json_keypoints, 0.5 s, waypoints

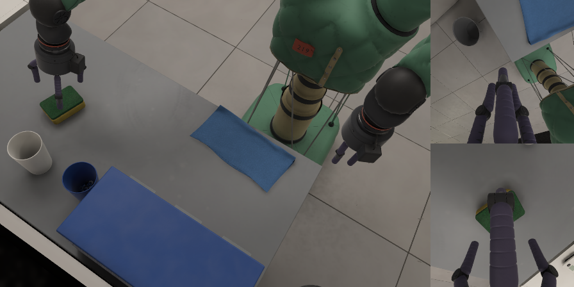R 714 -483 79, 21 -9 -97, 95 -24 22, 102. L 515 185 145, 0 0 -100, -6 -100 0, 26. Camera 999 92 857, -43 -20 -88, -54 84 7
{"right": {"points": [689.3, -472.1, 196.2, 656.3, -468.4, 65.7, 771.7, -497.3, 92.8]}, "left": {"points": [514.7, 184.4, 265.3, 513.4, 161.6, 145.2, 516.0, 208.0, 145.4]}}

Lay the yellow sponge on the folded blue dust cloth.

{"right": {"points": [685.6, -474.5, 144.8, 652.7, -470.7, 14.3, 768.1, -499.6, 41.4]}, "left": {"points": [514.2, 185.4, 265.6, 512.5, 161.9, 145.6, 515.5, 208.2, 145.5]}}
